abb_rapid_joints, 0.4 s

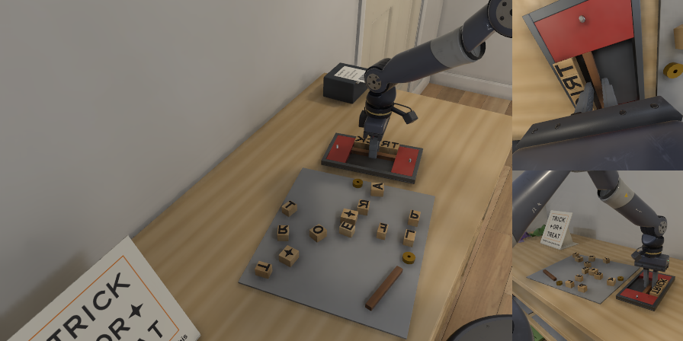R joints 1 60 65 0 55 -22, 620 -10 824, 0 0 -100, -35 94 0, 19. Torso joints 505. Camera 138 851 1553, 58 -52 -63, -71 -70 -7
MoveAbsJ [1.1,60.4,64.9,0.2,54.7,-21.9], vmax, fine, tool0;
g_MoveTo 18.7;
Set_torso [505.0];

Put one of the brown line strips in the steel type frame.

MoveAbsJ [-0.2,58.7,65.8,0.2,55.5,-20.6], vmax, fine, tool0;
